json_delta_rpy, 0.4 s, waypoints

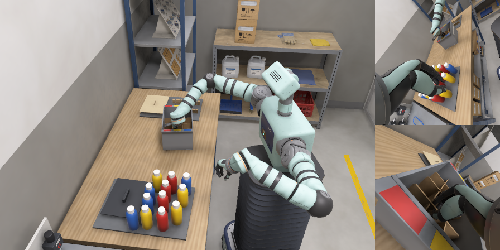R 514 -354 113, -3 -7 -100, 1 -100 7, 11, tips 13 28 105, 18 51 105, 3 51 106. L 363 281 341, 4 -4 -100, -50 86 -6, 12, tips 12 -27 105, 17 -52 105, 4 -51 106. Base. Camera 608 1200 1307, -9 -80 -60, -99 12 -1

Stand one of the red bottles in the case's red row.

{"right": {"position": {"x": -0.3, "y": -0.3, "z": 58.2}, "grip": 0.30, "thumb": {"thumb_x": 0.0, "thumb_y": -8.0, "thumb_z": 0.0}, "index": {"index_x": 0.0, "index_y": 8.0, "index_z": 0.0}, "middle": {"middle_x": 0.0, "middle_y": 8.0, "middle_z": 0.0}}, "left": {"position": {"x": -0.3, "y": 0.0, "z": 0.2}, "thumb": {"thumb_x": 0.0, "thumb_y": 0.2, "thumb_z": 0.0}, "index": {"index_x": 0.0, "index_y": 0.1, "index_z": 0.0}, "middle": {"middle_x": 0.0, "middle_y": -0.1, "middle_z": 0.0}}, "base": {"forward": 0.1, "left": 0.2, "turn_left": 0.0}}
